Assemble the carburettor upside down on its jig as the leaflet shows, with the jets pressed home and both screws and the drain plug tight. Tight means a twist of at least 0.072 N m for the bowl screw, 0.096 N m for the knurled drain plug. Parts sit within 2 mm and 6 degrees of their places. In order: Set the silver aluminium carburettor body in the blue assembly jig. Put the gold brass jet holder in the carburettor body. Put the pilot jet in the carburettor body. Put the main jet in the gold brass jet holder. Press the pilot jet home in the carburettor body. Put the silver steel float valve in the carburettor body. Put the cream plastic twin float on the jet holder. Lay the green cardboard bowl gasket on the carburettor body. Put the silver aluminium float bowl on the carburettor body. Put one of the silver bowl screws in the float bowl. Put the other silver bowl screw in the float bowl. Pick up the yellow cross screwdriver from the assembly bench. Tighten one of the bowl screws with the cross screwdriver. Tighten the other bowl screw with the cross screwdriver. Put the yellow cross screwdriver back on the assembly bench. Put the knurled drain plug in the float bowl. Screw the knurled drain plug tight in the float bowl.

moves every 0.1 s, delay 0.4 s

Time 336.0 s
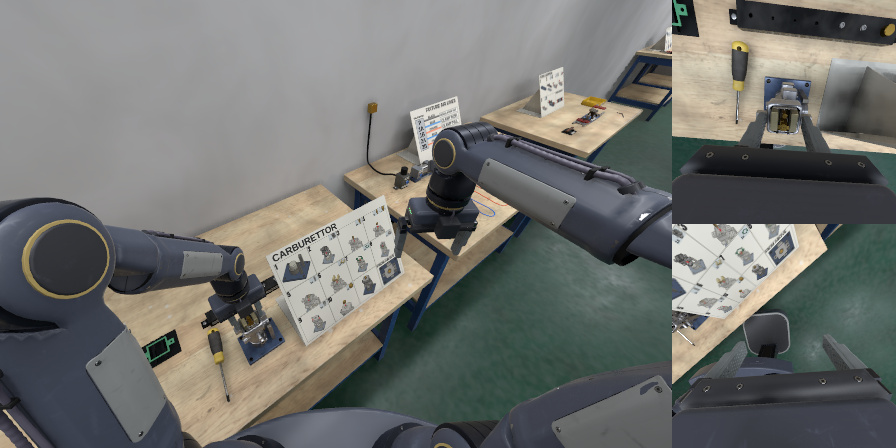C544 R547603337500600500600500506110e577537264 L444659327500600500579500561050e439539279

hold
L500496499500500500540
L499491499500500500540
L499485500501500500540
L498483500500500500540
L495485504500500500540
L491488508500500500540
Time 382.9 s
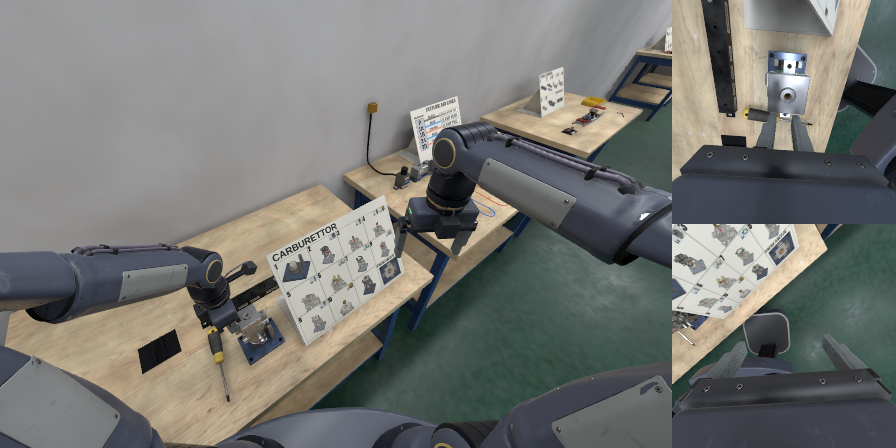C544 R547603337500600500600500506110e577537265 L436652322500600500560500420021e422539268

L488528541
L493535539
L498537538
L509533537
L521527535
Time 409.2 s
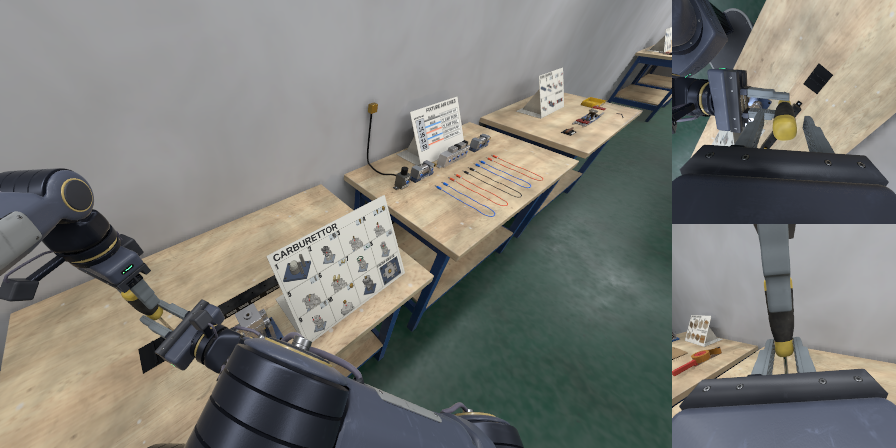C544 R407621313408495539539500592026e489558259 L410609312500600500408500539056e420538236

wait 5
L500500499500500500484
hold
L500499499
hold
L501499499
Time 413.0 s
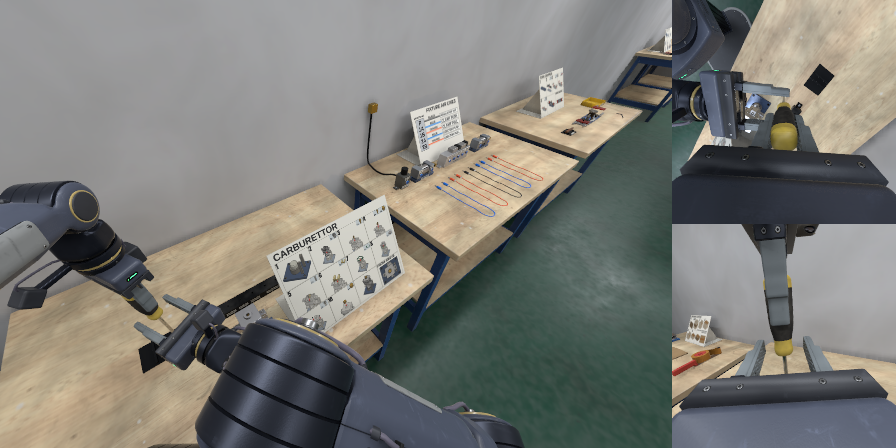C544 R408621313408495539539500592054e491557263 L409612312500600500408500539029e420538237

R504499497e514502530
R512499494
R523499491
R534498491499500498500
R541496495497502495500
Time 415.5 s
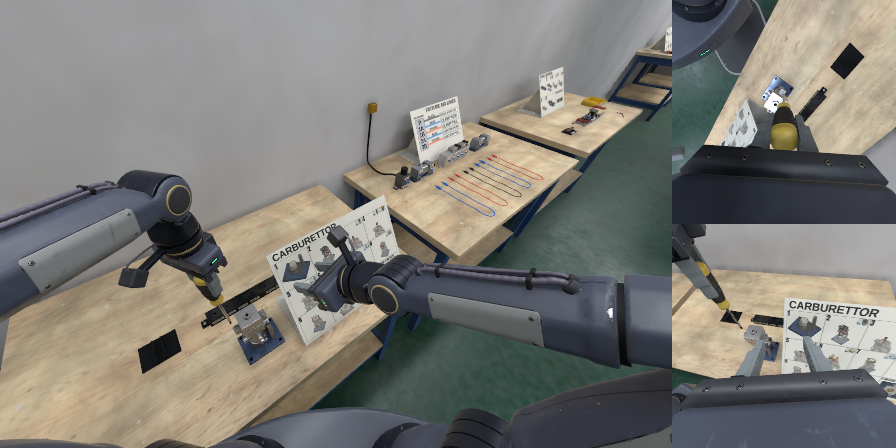C544 R486613329437561548561500579054e574536260 L437614321499600499408500539029e420537247

R500499499
hold
hold
hold
hold
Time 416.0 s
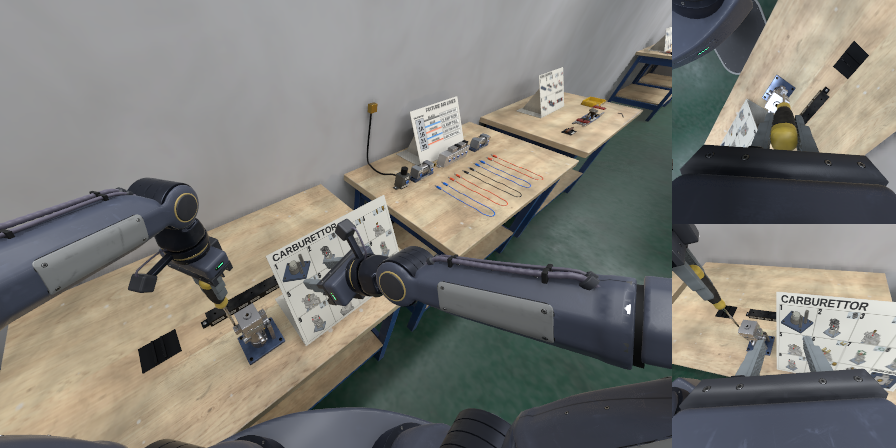C544 R490613331440564547562500579054e577537258 L438617321500600500408500539029e420537248

hold
hold
R500500499 L499499499
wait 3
L500501498
L500502499
L500502499
L500502499
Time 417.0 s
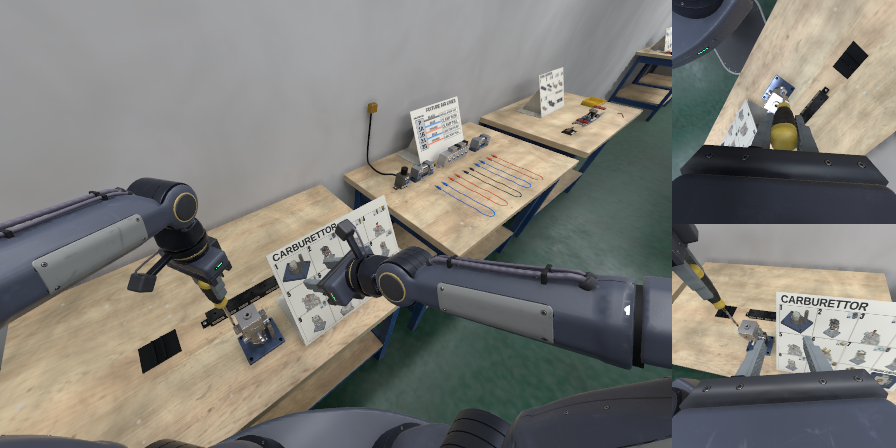C544 R490613331440564547562500579054e576536258 L438617321500600500408500539029e420537248

L500503499
L501503499
L501503499
L501503499
hold
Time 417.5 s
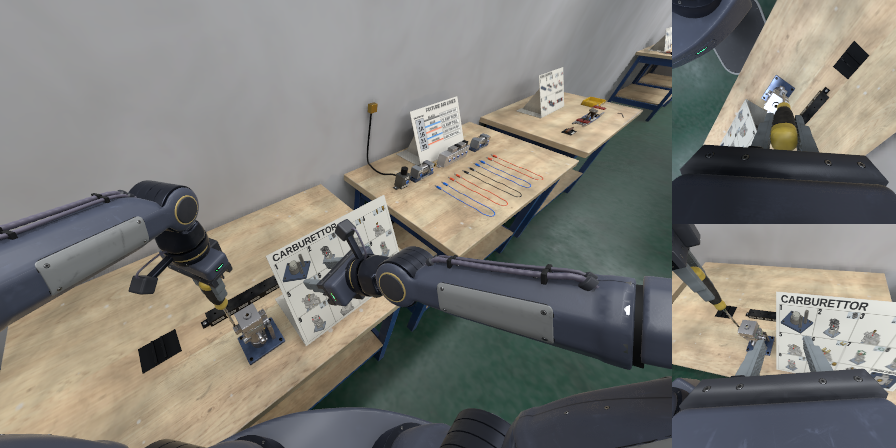C544 R490613331440564547562500579054e576536258 L437618321500600500408500539029e420537249

hold
L500502499
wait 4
L500502499500514500500
L500502499500529500500
L500502499500537500500
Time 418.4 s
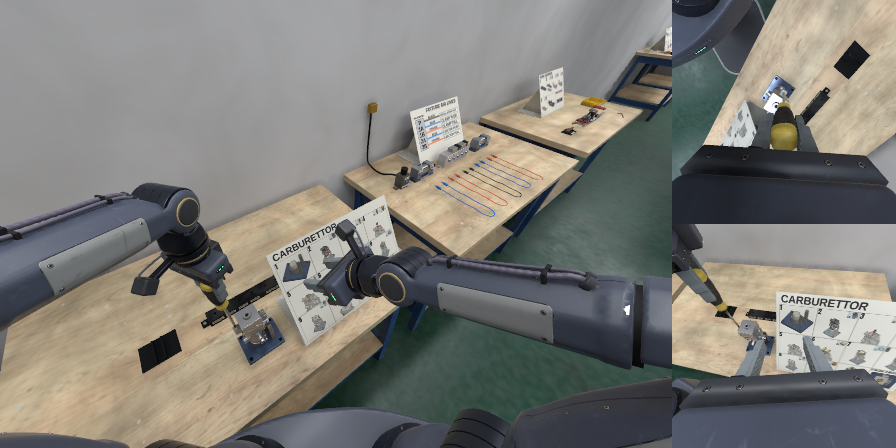C544 R490613331440564547562500579054e576536258 L437619322500600500408500539029e420537249

L500502499500537500500
L500502499500537500500
L500502499500538500500
L501502499500538500500
L501502499500537500500
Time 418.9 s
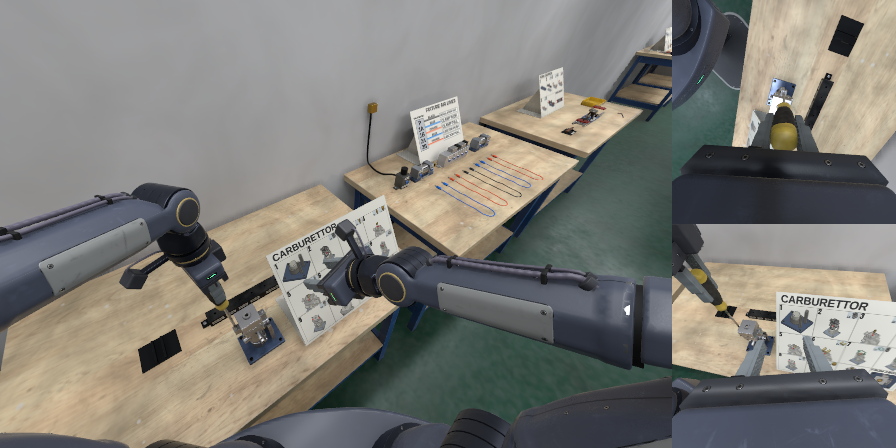C544 R490613331440564547562500579054e576536258 L437619322500600500429500571029e420537249

L500502499500537500500
L500502499500538500500
L500502499500537500500
L500501499500535500500
L500501499500523500500
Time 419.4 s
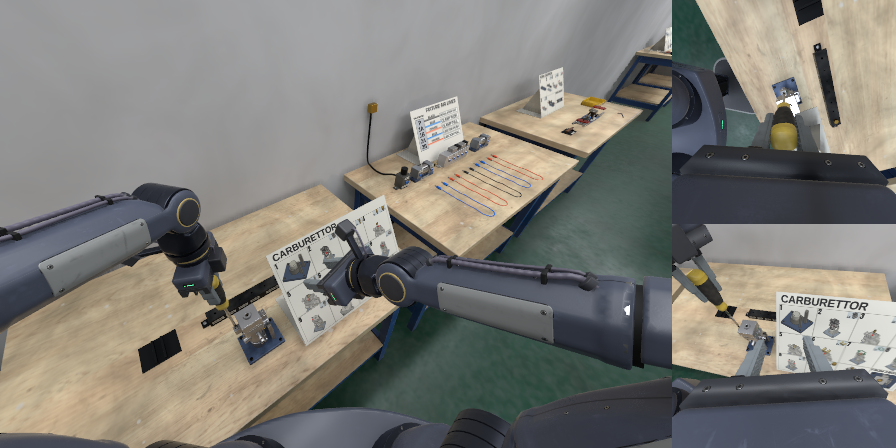C544 R490613331440564547562500579054e576536258 L438619322499600500487500599029e420537249

L500501499500510500500
hold
hold
hold
L500501498500519500500
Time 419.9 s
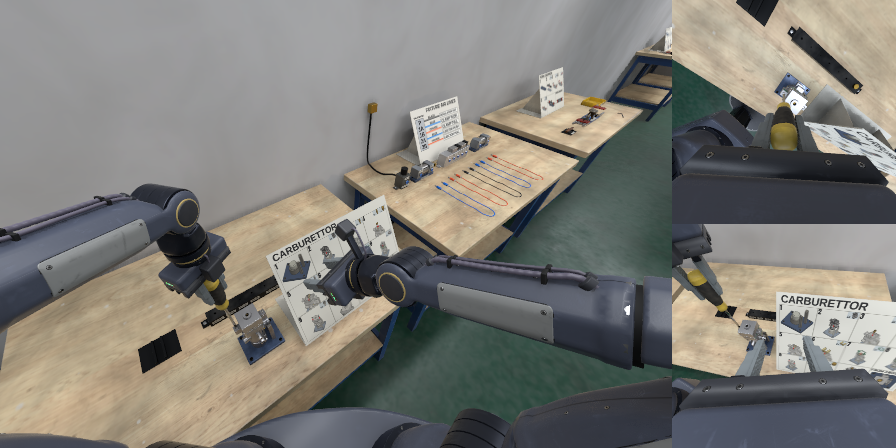C544 R490613331440564547562500579054e576536258 L437619322500600500538500592029e420537249

L500502498500538500500
L500502498500549500500
L500502499500550500500
L500502499499550500500
L501502499499549500500
L501502498500549500500
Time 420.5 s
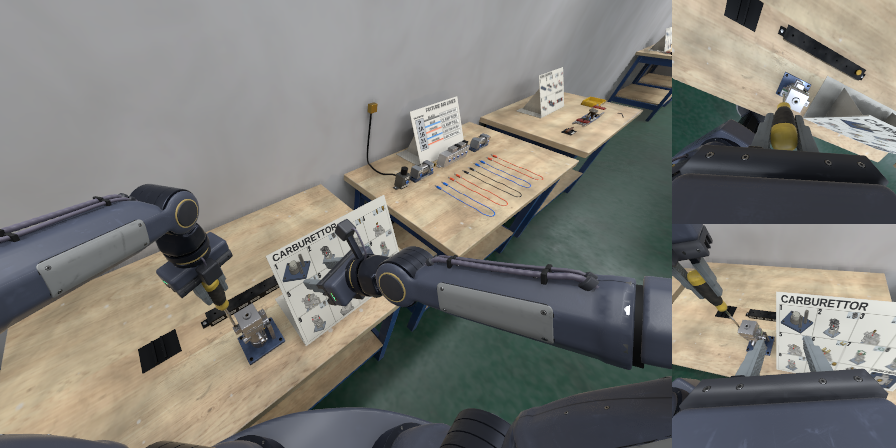C544 R490613331440564547562500579054e576537258 L437619322500600501561499579029e420537249

L500502498500549500500
L500502498500550500500
L500502499500550500500
L500502498500550501500
L500502498500547501500
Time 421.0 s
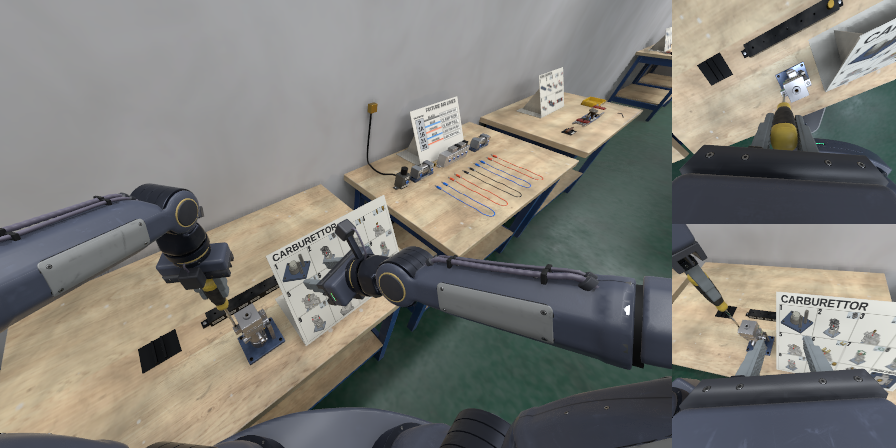C544 R490613331440564547562500579054e576536258 L438619322500600500600500505029e420537249

L500502499500530500500
L500502499
hold
hold
hold
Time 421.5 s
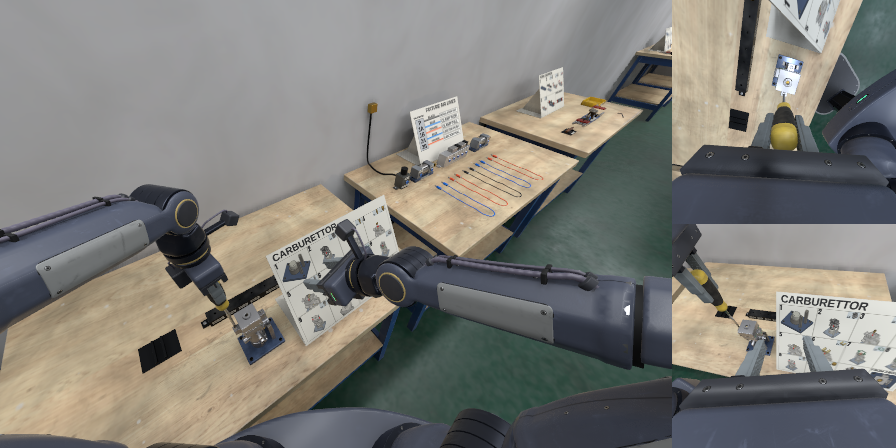C544 R490613331440564547562500579054e576536258 L438619322500600501569500427029e420537249

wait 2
L500502499500520501500
L500502498500539501500
L500502499500548500500
L500502499500550500500
L500502499500550500500
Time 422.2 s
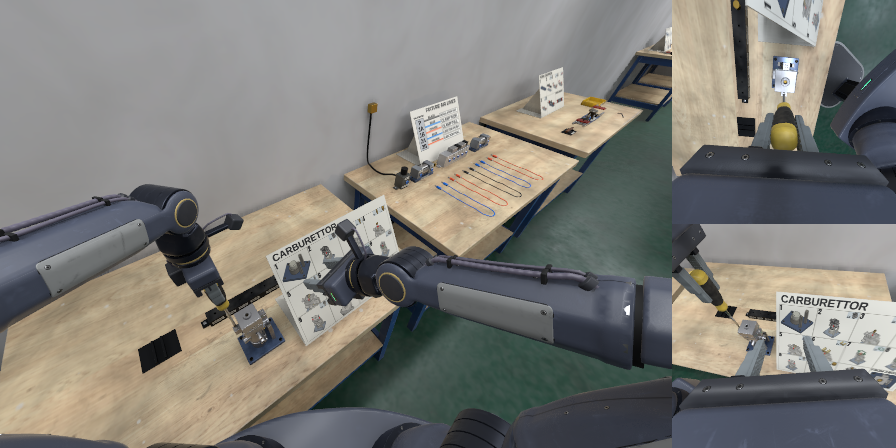C544 R490613331440564547562500579054e576536258 L438619322501600500559500419029e420537249

L500502499500550501500
L500502499500549500500
L500502499500549500500
L500502499500549500500
L500502499500550500500
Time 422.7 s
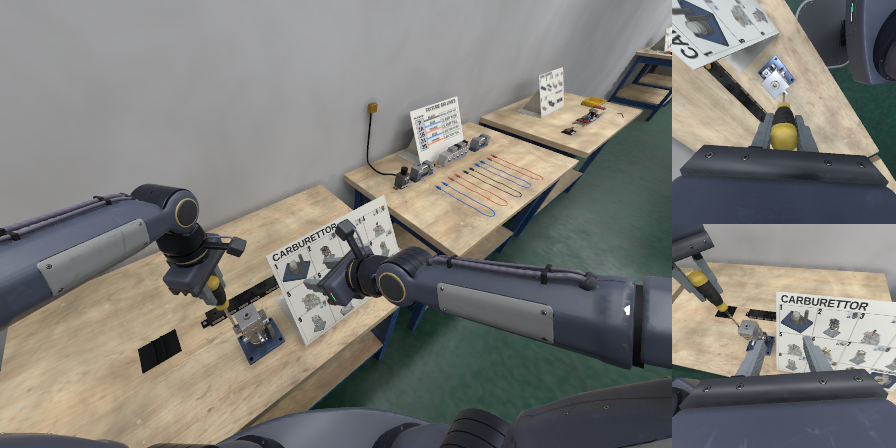C544 R490613331440564547562500579054e576536258 L438620322501600500478500402029e420537249

L500502499500550500500
L500503499501547500500
L500503499501531500500
L500503499500513500500
hold
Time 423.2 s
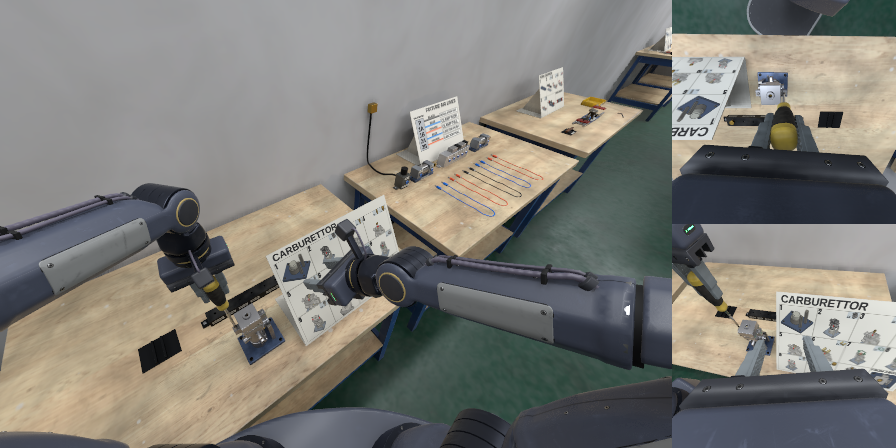C544 R490613331440564547562500579054e576536258 L438620322500600499412500453029e420537250

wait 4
L500500499
L500498499
L500496499
R500499499 L500495499500496501500
L500496499500478501500
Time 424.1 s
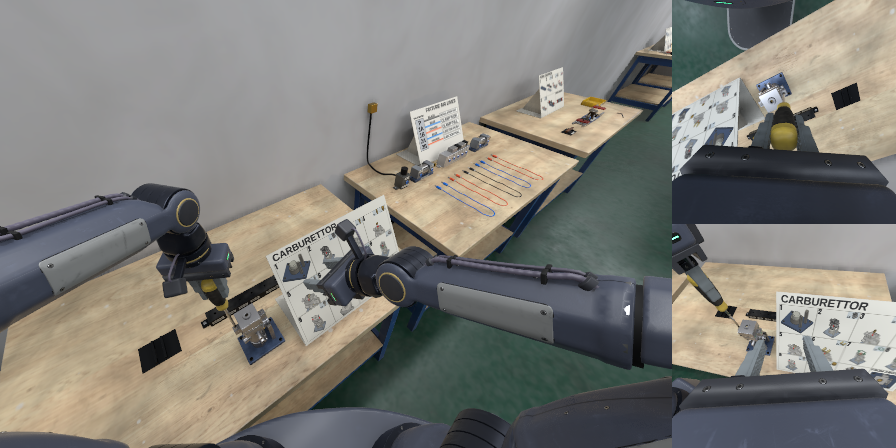C544 R490613331440564547562500579054e576537258 L437620322500600500401500488029e420537250

L501497499500458500500
R500500499 L501498499500447500500
L500499499500445500500
L500500499500445500500
L500500499501445500500
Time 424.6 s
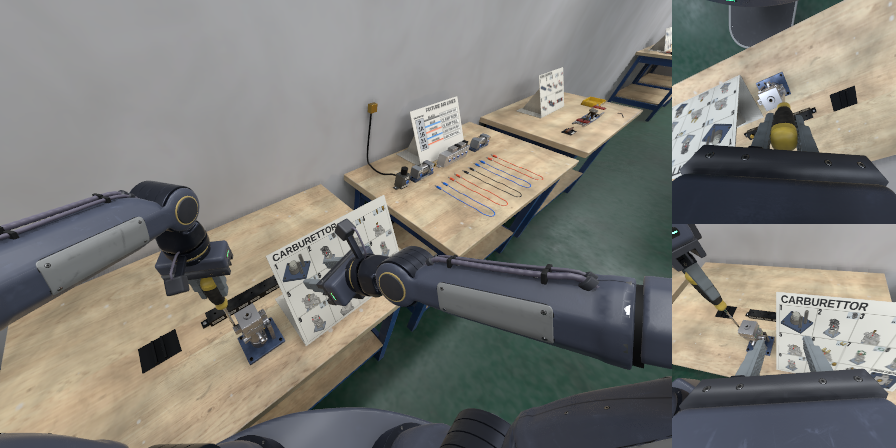C544 R490613331440564547562500579054e576536258 L437618322500600500403499477029e420537249

L500499499500445500500
L500499499500444500500
L500499499500445500500
L500499499500444500500
L500499499500445500500
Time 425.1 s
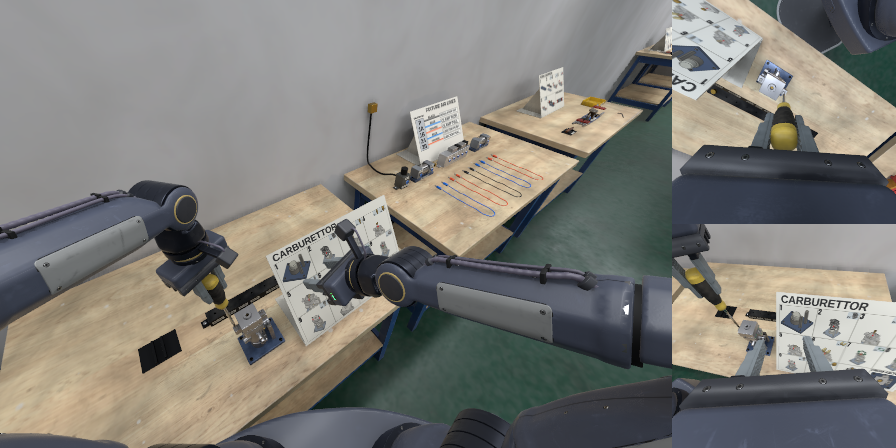C544 R490613331440564547562500579054e576536258 L438618322500600500463500407029e420537249

L501499499500445500500
L501499499500444500500
L500499499500445500500
L500499499500445500500
L500499499500444500500
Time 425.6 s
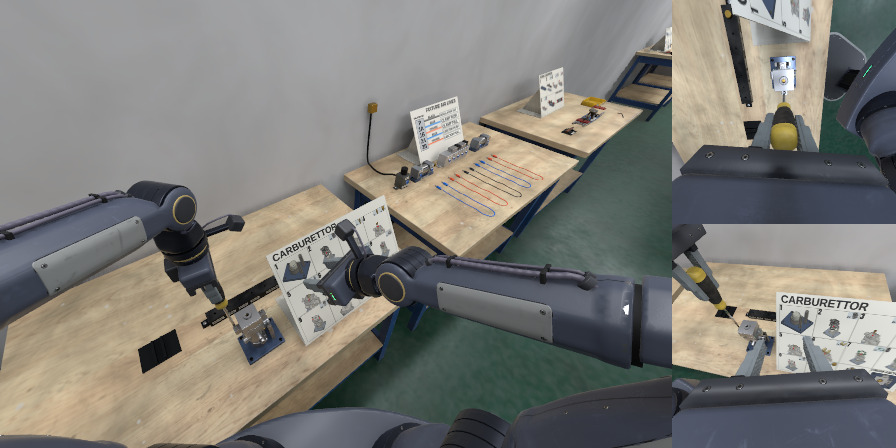C544 R490613331440564547562500579054e576536258 L437618322500600500557500418029e420537249

L500499499500445500500
L500500499500444500500
L501500499500444500500
L501499498500445500500
L501499499500445500500
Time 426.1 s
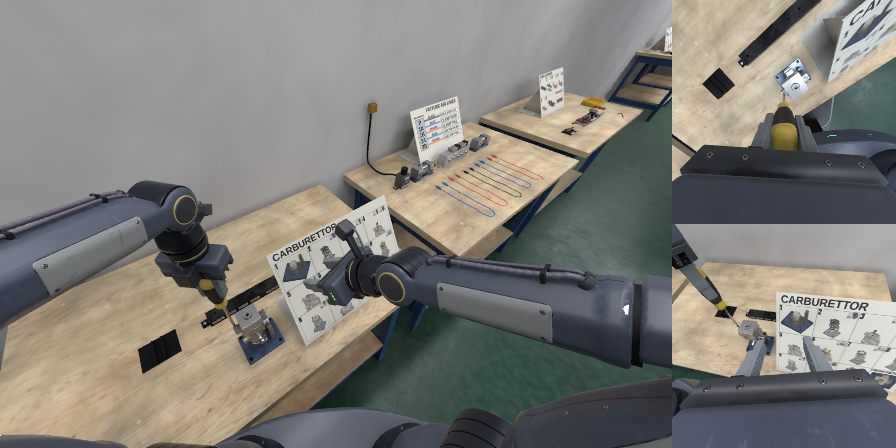C544 R490613331440564547562500579054e576536258 L437618322500600500600500502029e420537248

L500499499500445500500
L500499499500444500500
L500499499500449500500
L500499499501466500500
hold
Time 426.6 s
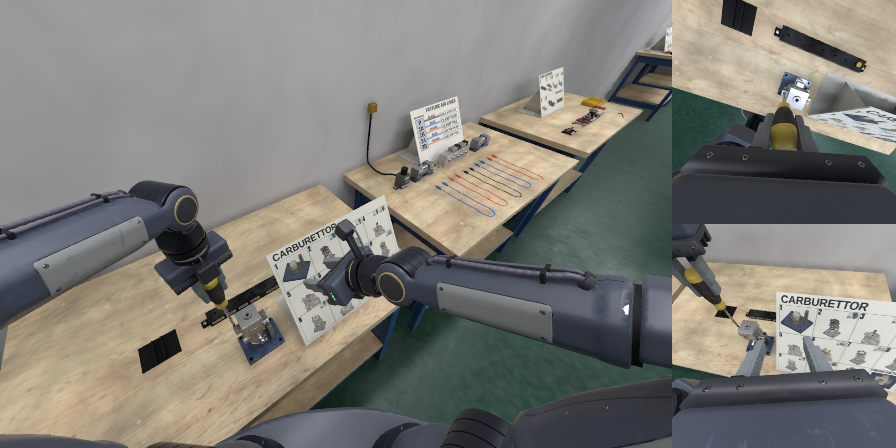C544 R490613331440564547562500579054e576536258 L437618322500600500554500584029e420537249

L500499498500498500500
hold
hold
hold
hold
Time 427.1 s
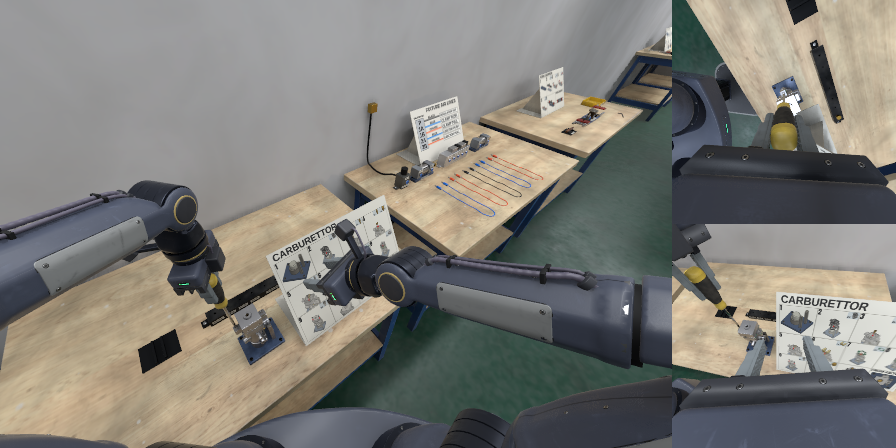C544 R490613331440564547562500579054e576536258 L437618322500600500487500599029e420537249

L502500499
L502502499
L502503499
L501503498
L500503498
L501503498500503500500
L501502499500517500500
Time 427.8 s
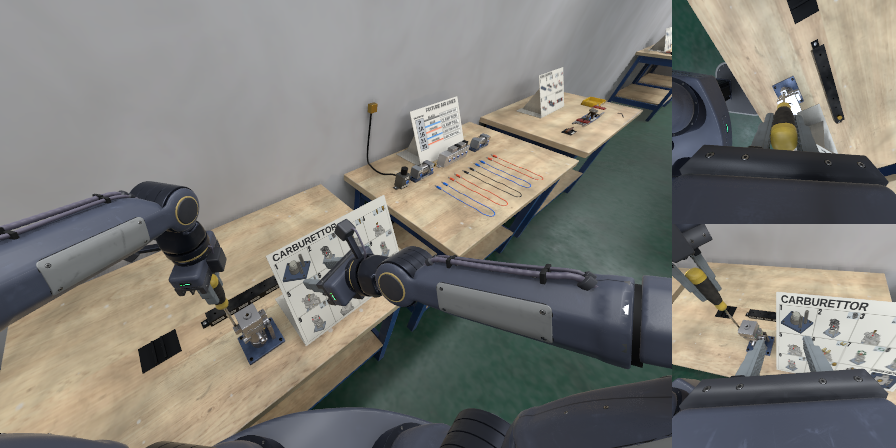C544 R490613331440564547562500579054e576536258 L438619322500600500488500599029e420537249

L501503499500533500500
L500503499500542500500
L500503499500544500500
L500503499500546499500
L500503499499545500500
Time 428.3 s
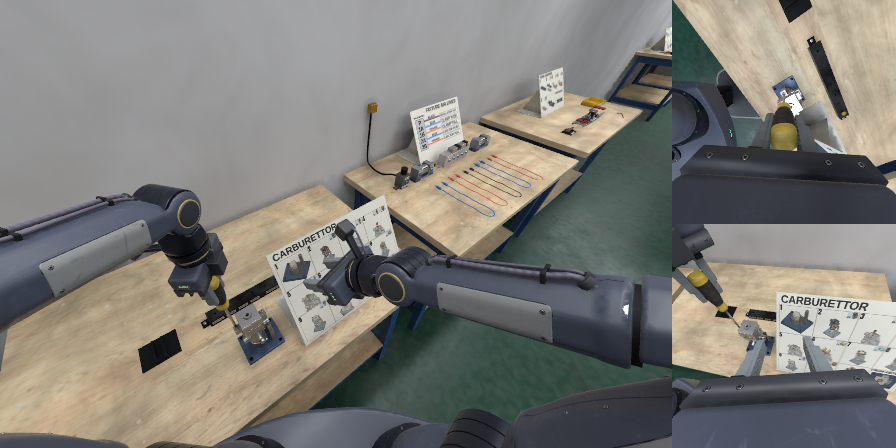C544 R490613331440564547562500579054e576536258 L438620322499600500503500600029e420537249

L500503499500545500500
L500502498500544500500
L500502498500545500500
L500503499499542500500
L500503499499527500500
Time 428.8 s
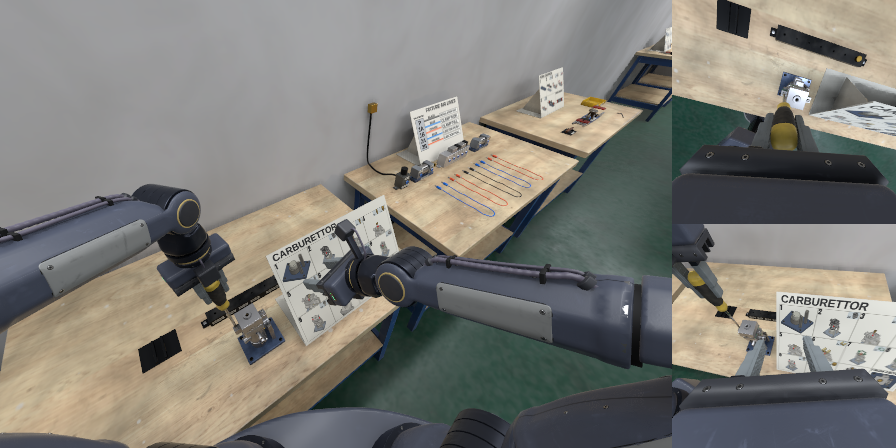C544 R490613331440564547562500579054e576536258 L438620322500600500572500569029e420537249

L500503499500512500500
L500503498500503500500
hold
hold
hold
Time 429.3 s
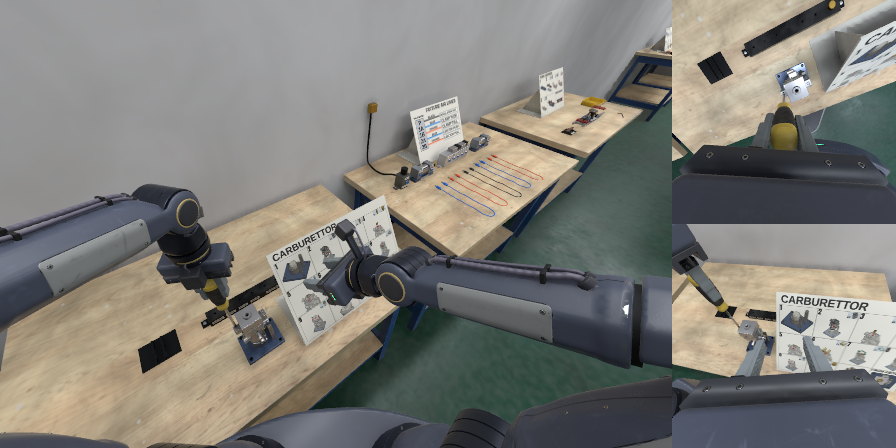C544 R490613331440564547562500579054e576536258 L438620322500600500599500513029e420537249

hold
L500503499500522500500
L501503499500543500500
L501502499500555500500
L500502499500555500500
L500502499500556500500
L500502498500556500500
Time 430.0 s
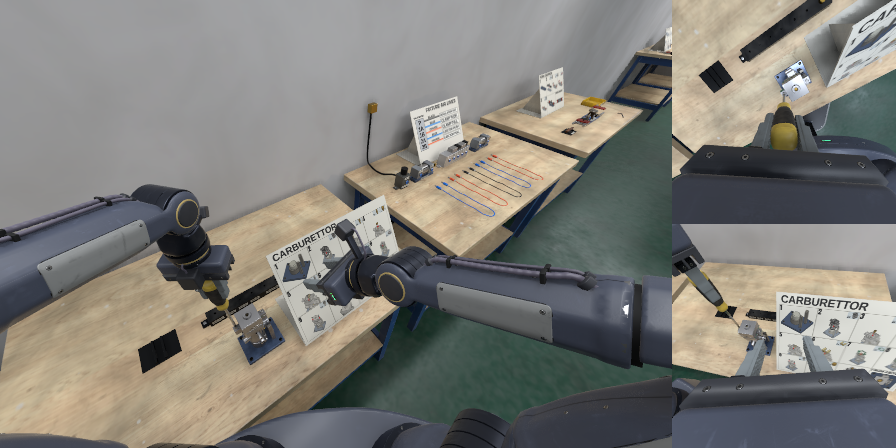C544 R490613331440564547562500579054e576536258 L438620322500600501600500493029e420537249

L500502498500556500500
L500502499500557500500
L500502499500555500500
L500502499500555500500
L500502499500557500500
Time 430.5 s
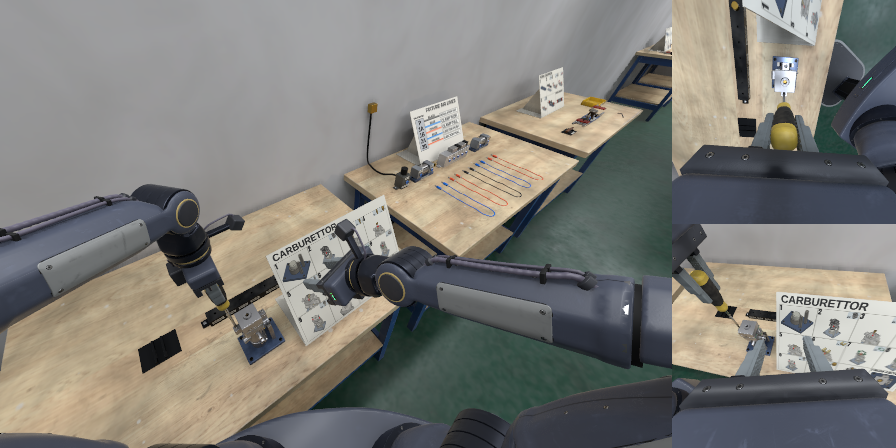C544 R490613331440564547562500579054e576536258 L438620322500600500550500413029e420537249

L500502499500557501500
L500502499500555500500
L500502499500555500500
L500502499500556500500
L500502499501553500500
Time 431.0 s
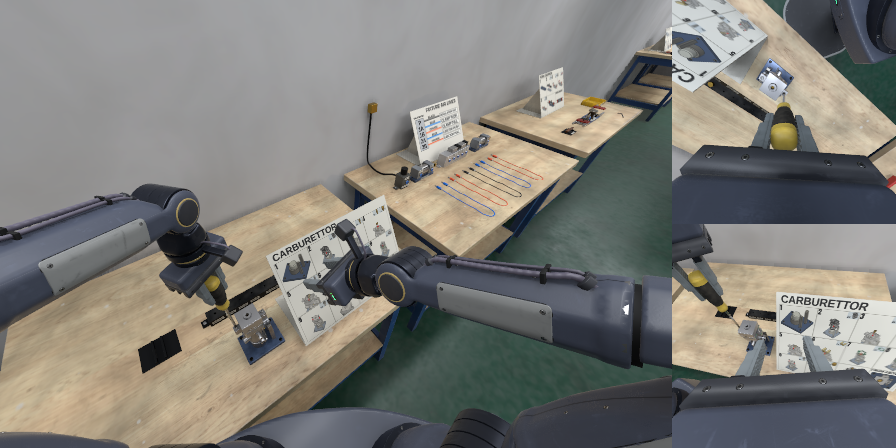C544 R490613331440564547562500579054e576536258 L438620322500600500455500411029e420537250

L500502499501534500500
L500502499500514500500
hold
hold
hold
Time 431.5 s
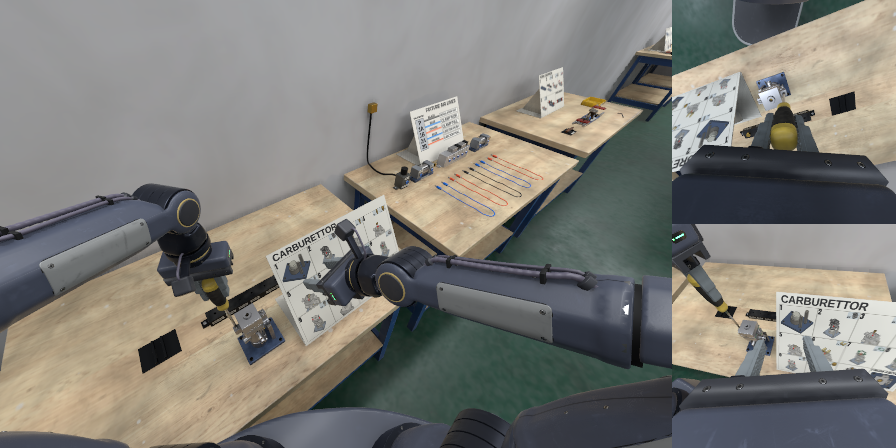C544 R490613331440564547562500579054e576536258 L438620322500600500402500482029e420537250

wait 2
L500500499
L500498499
L500496499
L500494499500496500500
L500496499500478500500
L501498499500458500500
L501499499500447500500
L500499499500444501500
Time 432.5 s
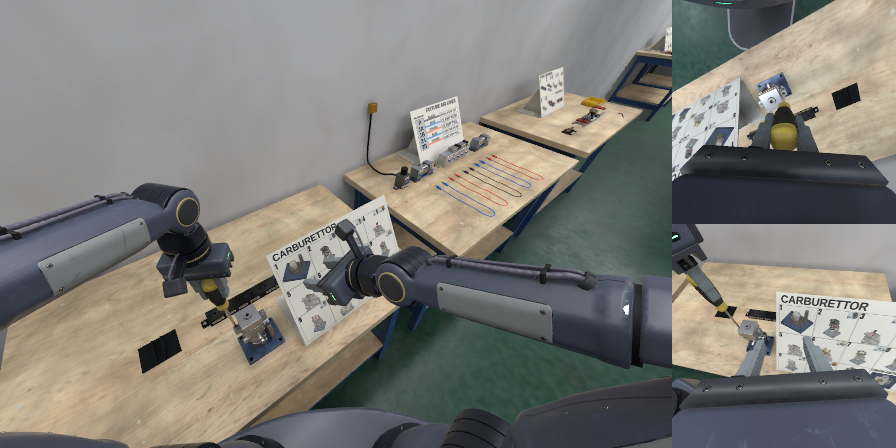C544 R490613331440564547562500579054e576536258 L438619322500600499401500488029e420537249

L500499498500445501500
L500499498500445500500
L500499499500445500500
L500499499500445500500
L501500499500445500500
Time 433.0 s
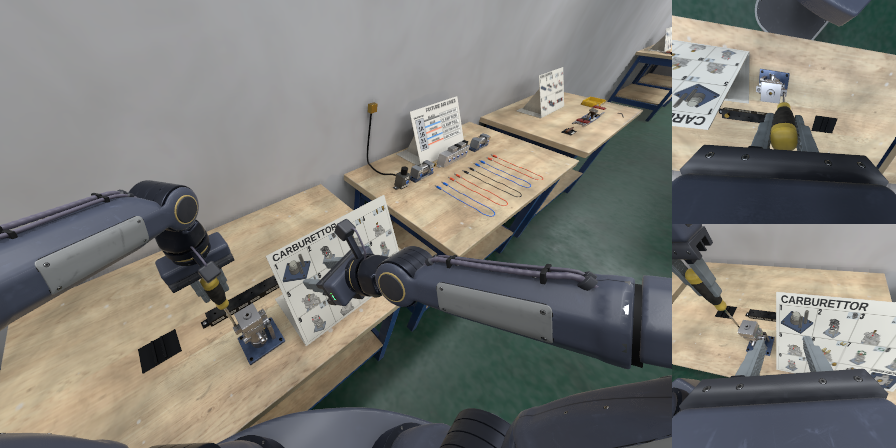C544 R490613331440564547562500579054e576536258 L438618322500600500431500428029e420537249

L501500499500445500500
L501499499500444500500
L500499499500445500500
L500499499500446500500
L500499499500445500500
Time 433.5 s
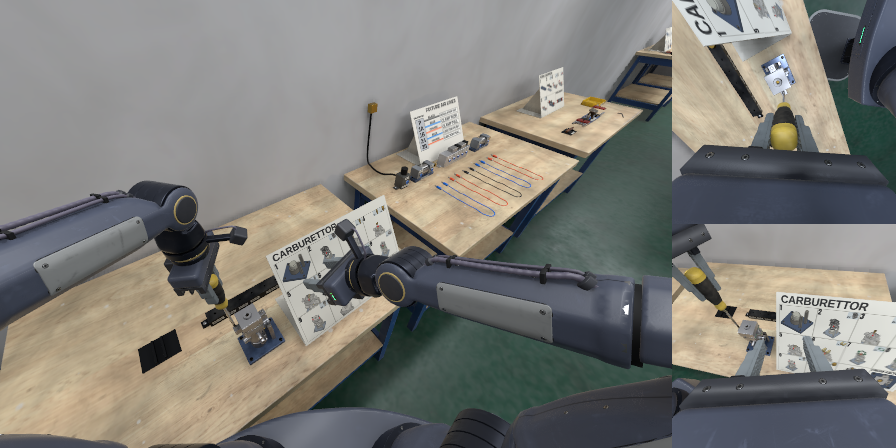C544 R490613331440564547562500579054e576536258 L438618322500600500521500402029e420537249

L500499499500444500500
L500499499500445500500
L501499499500445500500
L501499499500445500500
L501500499500445500500
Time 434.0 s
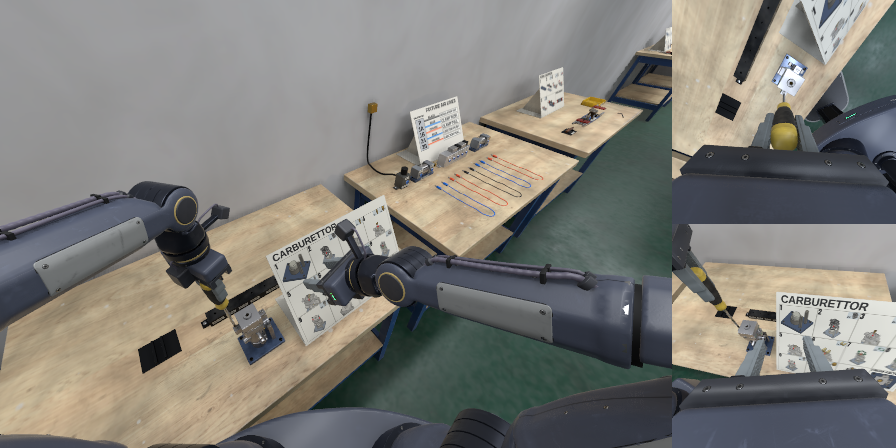C544 R490613331440564547562500579054e576536258 L438618322500600500593500464029e420537249

L500500499500444500500
L500499499500445500500
L500499499500445500500
L500499499500445500500
L500499499500449500500
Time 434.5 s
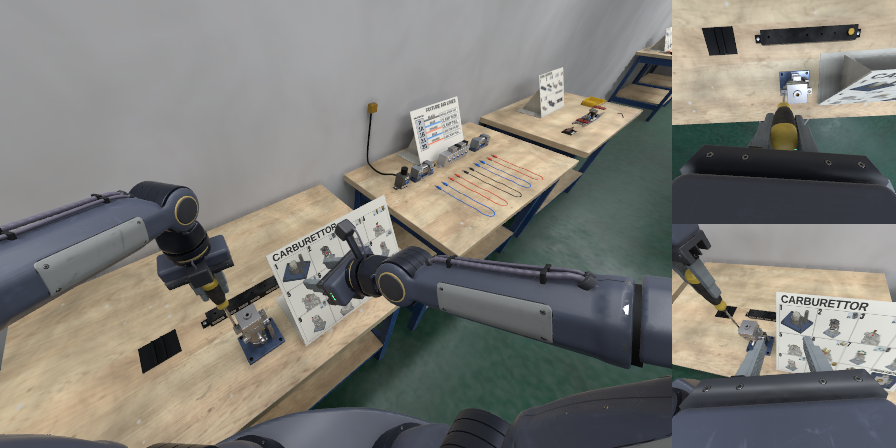C544 R490613331440564547562500579054e576536258 L438618322500600500582500557029e420537249

L501499499500466500500
hold
hold
hold
hold
